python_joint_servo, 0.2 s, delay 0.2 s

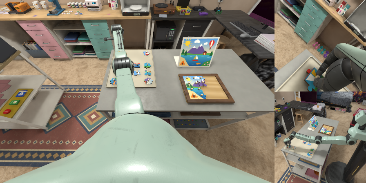R joints -11 72 31 -2 -66 2, 922 169 38, 0 0 -100, 99 16 -1, 0, tips 19 42 148, 22 67 150, 8 52 78, -14 50 70. Torso joints 406. Base. Head 0 57. Camera 100 -16 574, 54 1 -84, 0 -100 -1
arm.servo_j([-0.195, 1.250, 0.535, -0.032, -1.147, 0.028])
arm.gripper.move(0.000)
arm.move_thumb(0.019, 0.042, 0.148)
arm.move_index(0.022, 0.067, 0.150)
arm.move_middle(0.008, 0.052, 0.078)
arm.move_ring(-0.014, 0.050, 0.070)
torso.move(0.406)
base.move(0.000, 0.000, 0.000)
head.move(0.000, 1.000)

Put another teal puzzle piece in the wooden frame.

arm.servo_j([-0.195, 1.254, 0.527, -0.032, -1.142, 0.028])
arm.move_thumb(0.020, 0.054, 0.145)
arm.move_index(0.024, 0.055, 0.146)
arm.move_middle(0.008, 0.054, 0.076)
arm.move_ring(-0.014, 0.051, 0.067)
torso.move(0.439)
